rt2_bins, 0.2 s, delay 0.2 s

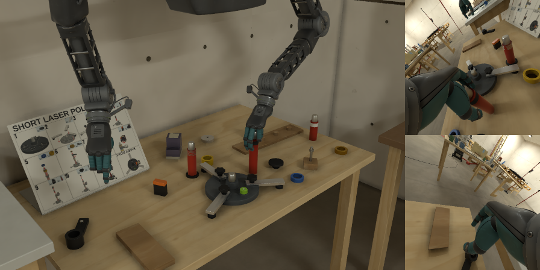R 133 -533 213, 0 0 -100, 83 -56 0, 29, tips 15 16 124, 15 77 126, 6 43 74, -10 40 66. L 134 31 119, 0 0 -100, -37 93 0, 54, tips 15 -13 125, 23 -81 125, 7 -81 125, -10 -40 66. Base. Camera 1107 -971 805, -71 56 -42, 63 78 -2

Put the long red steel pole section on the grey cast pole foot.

0 128 128 128 128 128 128 178 128 128 128 128 128 128 128 128 128 128 128 128 128 128 128 128 128 128 118 128 126 128 128 131 128 128 130 127 128 128 128 128 128 128
